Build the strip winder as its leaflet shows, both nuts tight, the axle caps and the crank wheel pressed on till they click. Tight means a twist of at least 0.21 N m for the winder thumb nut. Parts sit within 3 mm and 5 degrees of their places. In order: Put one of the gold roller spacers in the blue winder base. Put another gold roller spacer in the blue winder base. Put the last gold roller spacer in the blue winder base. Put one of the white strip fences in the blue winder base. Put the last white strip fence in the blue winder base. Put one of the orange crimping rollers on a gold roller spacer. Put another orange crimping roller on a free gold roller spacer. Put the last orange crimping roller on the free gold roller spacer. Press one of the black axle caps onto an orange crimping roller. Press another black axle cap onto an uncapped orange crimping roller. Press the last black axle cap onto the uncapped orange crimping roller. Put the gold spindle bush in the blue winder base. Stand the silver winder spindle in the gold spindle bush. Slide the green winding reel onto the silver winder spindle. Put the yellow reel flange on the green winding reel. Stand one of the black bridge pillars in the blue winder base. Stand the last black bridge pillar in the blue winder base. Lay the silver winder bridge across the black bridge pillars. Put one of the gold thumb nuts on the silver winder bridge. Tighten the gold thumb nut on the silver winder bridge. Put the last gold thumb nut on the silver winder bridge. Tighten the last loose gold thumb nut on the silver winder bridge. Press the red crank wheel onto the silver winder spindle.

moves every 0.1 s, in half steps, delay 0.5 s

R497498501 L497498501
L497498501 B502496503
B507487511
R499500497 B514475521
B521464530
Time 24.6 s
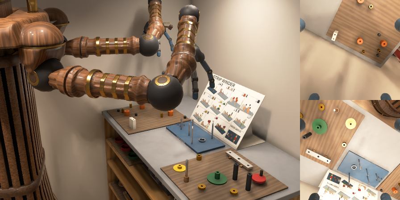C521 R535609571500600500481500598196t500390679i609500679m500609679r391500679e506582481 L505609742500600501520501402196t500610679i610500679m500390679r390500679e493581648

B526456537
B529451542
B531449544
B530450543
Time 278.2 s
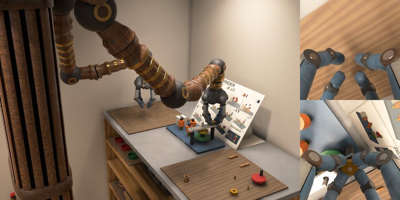C521 R577676632499600500553501415024t500478678i522496678m504521678r479503678e519608545 L490679697501600501425501434033t500526678i527500679m500474678r473500679e392623665

R500500497500538500500t500506497i493504497r508495496e502496507
Ri494505497m495494497
Rt500505497i495502498r508499496
R498498496r508500496
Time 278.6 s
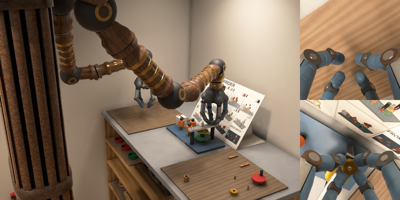C521 R577676632499600500515501401024t500477679i522500678m500521678r479501678e516609546 L490679697501600501425501434033t500526678i527500679m500474678r473500679e392623665

Ri496500498m497494497r507501497
Rt500502499i498500499m500497499r503500499
R498496496t500500501i500500499m502500500r500499500
Rt500499500i501500500m502501500r499499500
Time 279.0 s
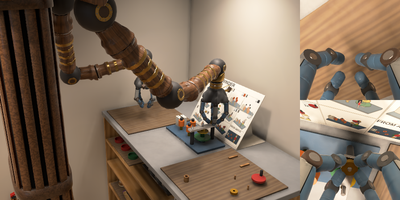C521 R577676632499600500489500401025t500477679i522502678m501522679r478497679e516609547 L490679697501600501425501434033t500526678i527500679m500474678r473500679e392623665

Rt500499500i501500500m501502500r498500500
R500496497t500498499i502500500m501503500r497500500
R500494497t500496500i504500500m500504500r496500500
R498494499500472500500t500494500i506500500m500507500r493501500
R497494498500432500500i505499501r494502500
R498494496501412498500i504499501
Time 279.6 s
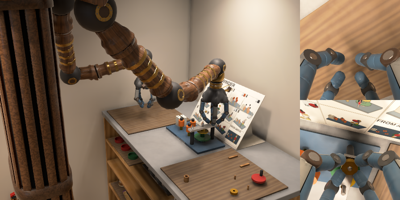C521 R577676632499600501489500401028t500476679i524501678m499523679r477497679e515610547 L490679697501600501425501434033t500526678i527500679m500474678r473500679e392623665

R501492496500408500500r498502500
R500496497500406500500e527482491
R500498497500406500500r500501500
R498502496502406501500
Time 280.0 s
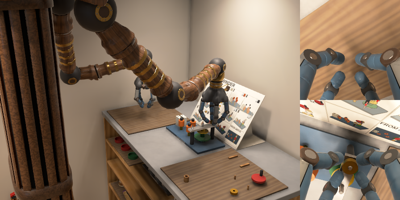C521 R577675632499600500505500400038t500470679i528501678m500528679r471498679e516609547 L490679697501600501425501434033t500526678i527500679m500474678r473500679e392623665

R500500497502406501500
R500502497500406500500
R497502498500408500500t500501500i499499500m500499500r501500500
R498502496502436501500t500505500i495499500m500495500r505500500
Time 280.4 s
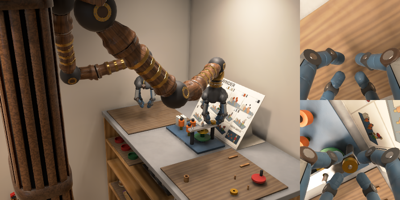C521 R576674632500600500569500428043t500469679i531501679m500531679r469500679e520608544 L490679697501600501425501434033t500526678i527500679m500474678r473500679e392623665

R500502497502474501500i495500500
Rt500505500i495500500m500495500r505500500
Rt500505500i495500500m500495500r505500500
Rt500502499i497500499m500497499r503500499
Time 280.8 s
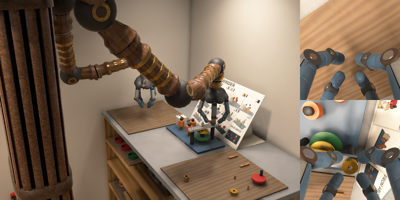C521 R577675631500600499600500492043t500469679i531500679m500531679r469500679e523606542 L490679697501600501425501434033t500526678i527500679m500474678r473500679e392623665

Rt500508497i488500495m500489495r511500495
R500498497500516500500t500509495i486500493m500487493r513500493e508492506
R500498497500538500500t500508497i488500495m500489495r510500496
R500498497500550500500i489501495m500489495r510499496
